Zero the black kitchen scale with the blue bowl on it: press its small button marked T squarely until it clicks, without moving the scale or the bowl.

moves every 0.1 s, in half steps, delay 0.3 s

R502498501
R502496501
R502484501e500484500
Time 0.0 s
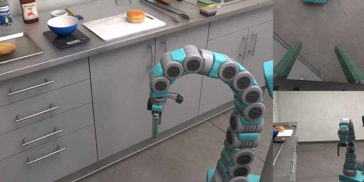C534 R520719507500600500480500402080e579648512

R502470501e500468500
R500456500e500458500
R500448500e498456499
R500450503e500456500
R500454503e500458500
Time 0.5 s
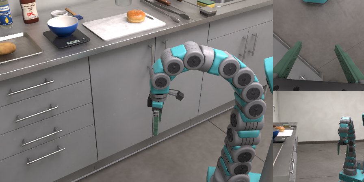C534 R520714507500600500480500402080e580644512

R502458501e500460500
R502462501e500462500
R502464501e500462500
R500462500e500460500
R500460500e500458500
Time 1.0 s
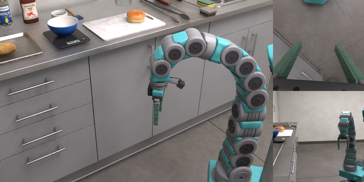C534 R520701507500600500480500402080e579632512

R500468503e500460503
R500482503e500474503
hold
R502496501
hold
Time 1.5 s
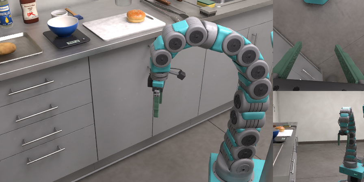C534 R519692507500600500480500402080e579621512

hold
hold
R496470507504502508460
R490440515506506518460
R480422530509510523460
R467416548511510527500
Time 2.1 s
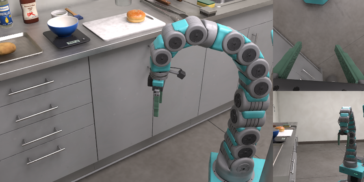C534 R519692507500600500480500402080e579620512

R451422564511510530500
R445434574511512530460
R442442582513512532460
R441450586513510532460
R436458588513510532460
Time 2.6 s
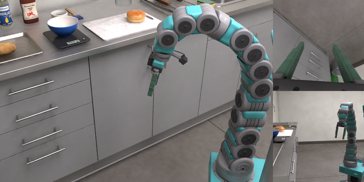C534 R512672517479597509472502404064e585616510

R435462589514512530463
R435466592514512533500
R435470592514512533500
R435472592514510533500
R434476591514510533500
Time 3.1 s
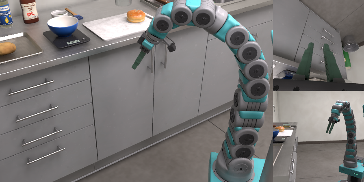C534 R495659540456587522461503408019e583616515

R435478592514512533500
R434480591513510532500
R434484588509506523500
R435490586505504512500
R433494585
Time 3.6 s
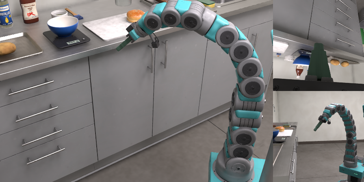C534 R477653564437569537451502413000e578619522

R432500584
R432500581
R434504578
R439506566
R448506556
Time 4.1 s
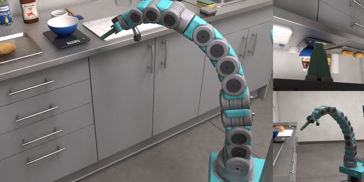C534 R459651587433562541448500414000e559625535

R452506548
R458510538e431550526
R467510527e452538523
R484504516
hold
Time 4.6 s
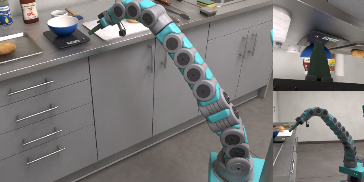C534 R444653603432562540448499414000e534639545

R501498498
hold
hold
hold
hold
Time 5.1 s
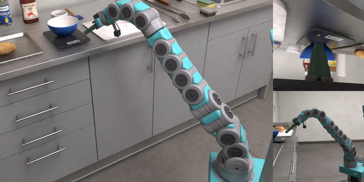C534 R438655607432561541448500415000e528644547

R503494500
hold
hold
R503498500
hold
R502498501
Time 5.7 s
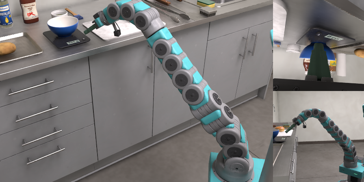C534 R438654607432560542448500415000e528644547

R495508506
R484520513
R483526514
R488528511
R497518503
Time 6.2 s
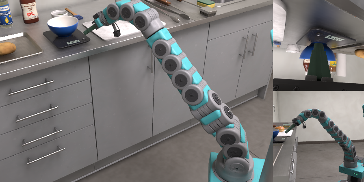C534 R437656608432560542448500415000e527645548

R503512500
R503512500
R503506500
R504504498
hold
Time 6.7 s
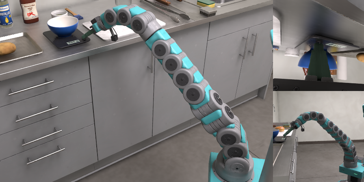C534 R435662610432560542448500415000e527646549

hold
hold
R503488497500500500540
R509472489500500500540
R530454468500500500540
R551440449500500500540
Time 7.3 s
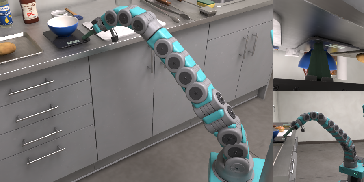C534 R435662610432560542448500415000e529645549

R561444437498498499540
R559458437498500499540
R549472445498500499540
R539480457498500499540
R524488478498500499533
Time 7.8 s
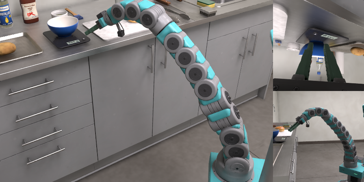C534 R444651600431560542448500415029e540634542

hold
hold
hold
hold
hold
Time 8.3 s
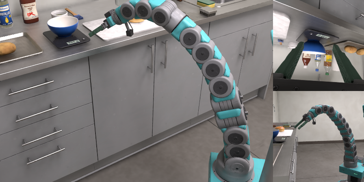C534 R452647591432560542448500415070e551627536

hold
hold
hold
hold
hold
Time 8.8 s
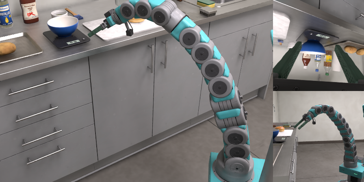C534 R452647591432560542448500415080e551627536

hold
hold
hold
hold
hold
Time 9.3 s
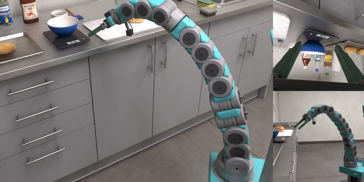C534 R452647591432560542448500415080e551627536

done
